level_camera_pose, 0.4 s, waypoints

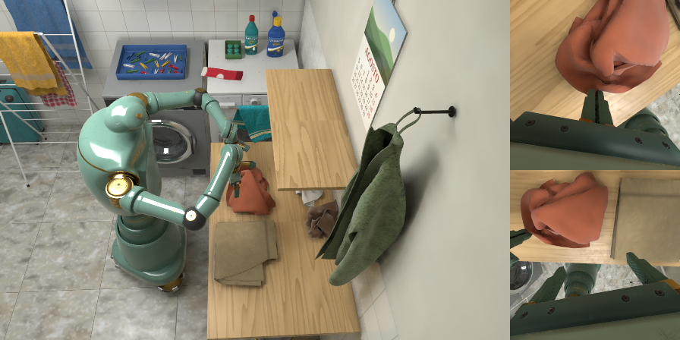R -53 1376 964, 0 100 0, 32 0 -95, 110. L -39 1505 1173, 18 97 -19, -71 0 -70, 3. Base. Camera 2450, 3 80 60, 100 -3 0
R487844491500600500532500405110 L490876543518597481429500430003 B500500500

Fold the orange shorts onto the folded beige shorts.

L489872545518597481429500430001
